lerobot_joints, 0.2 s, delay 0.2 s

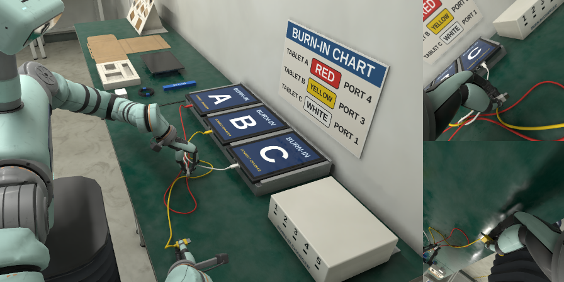R joints 1 64 -13 127 115 -63 138, 350 -177 56, 14 99 0, 0 0 -100, 2, tips 11 32 104, 15 47 105, 2 47 105. L joints 48 40 -46 128 65 -113 110, 446 76 59, -4 -16 -99, -100 5 3, 2, tips 12 -33 104, 18 -46 105, 6 -48 106. Torso joints 193. Base. Camera 226 -683 720, 30 76 -58, 93 -36 0
{"right_j1.pos": 1.3, "right_j2.pos": 63.6, "right_j3.pos": -13.0, "right_j4.pos": 126.7, "right_j5.pos": 115.5, "right_j6.pos": -63.0, "right_j7.pos": 138.0, "right_grip.pos": 3, "right_thumb_x.pos": 11.2, "right_thumb_y.pos": 32.3, "right_thumb_z.pos": 104.4, "right_index_x.pos": 15.2, "right_index_y.pos": 46.9, "right_index_z.pos": 105.3, "right_middle_x.pos": 2.5, "right_middle_y.pos": 47.2, "right_middle_z.pos": 105.2, "left_j1.pos": 48.2, "left_j2.pos": 40.3, "left_j3.pos": -46.1, "left_j4.pos": 128.0, "left_j5.pos": 64.7, "left_j6.pos": -112.9, "left_j7.pos": 109.7, "left_grip.pos": 2, "left_thumb_x.pos": 12.2, "left_thumb_y.pos": -32.7, "left_thumb_z.pos": 104.2, "left_index_x.pos": 17.9, "left_index_y.pos": -46.3, "left_index_z.pos": 105.2, "left_middle_x.pos": 6.0, "left_middle_y.pos": -47.8, "left_middle_z.pos": 105.8, "t1.pos": 192.7, "forward.pos": 0.0, "left.pos": 0.0, "turn_left.pos": 0.0}

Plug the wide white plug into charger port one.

{"right_j1.pos": 1.3, "right_j2.pos": 63.6, "right_j3.pos": -12.9, "right_j4.pos": 126.7, "right_j5.pos": 115.5, "right_j6.pos": -63.0, "right_j7.pos": 138.0, "right_grip.pos": 0, "right_thumb_x.pos": 12.9, "right_thumb_y.pos": 56.1, "right_thumb_z.pos": 93.5, "right_index_x.pos": 16.7, "right_index_y.pos": 29.2, "right_index_z.pos": 97.2, "right_middle_x.pos": 4.1, "right_middle_y.pos": 39.0, "right_middle_z.pos": 101.1, "left_j1.pos": 50.8, "left_j2.pos": 36.6, "left_j3.pos": -43.8, "left_j4.pos": 123.6, "left_j5.pos": 71.5, "left_j6.pos": -116.4, "left_j7.pos": 119.2, "left_grip.pos": 0, "left_thumb_x.pos": 17.9, "left_thumb_y.pos": -65.6, "left_thumb_z.pos": 85.3, "left_index_x.pos": 16.0, "left_index_y.pos": -24.2, "left_index_z.pos": 93.1, "left_middle_x.pos": 4.5, "left_middle_y.pos": -35.5, "left_middle_z.pos": 99.0, "t1.pos": 192.7, "forward.pos": 0.0, "left.pos": -0.1, "turn_left.pos": 0.0}
